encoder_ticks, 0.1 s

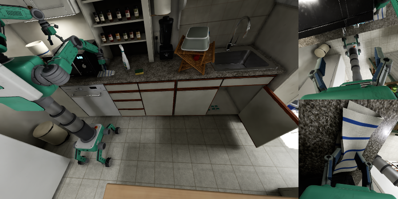R joints 102 -12 -12 53 15 -68 84, 599 -232 912, -29 -3 -96, -95 -9 29, 39. L joints 152 -11 36 77 -9 -75 39, 475 -3 1289, 0 0 -100, 0 -100 0, 116. Torso joints 413. Base. Camera -467 -941 1581, 65 14 -75, 8 -99 -12
3213,1914,1915,2649,2221,1276,3000,39,3782,1928,2461,2924,1949,1197,2493,116,413,0,0,2048

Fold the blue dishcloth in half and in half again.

3271,1907,1925,2738,2232,1362,2983,45,3783,1928,2461,2925,1949,1198,2493,116,413,0,0,2048
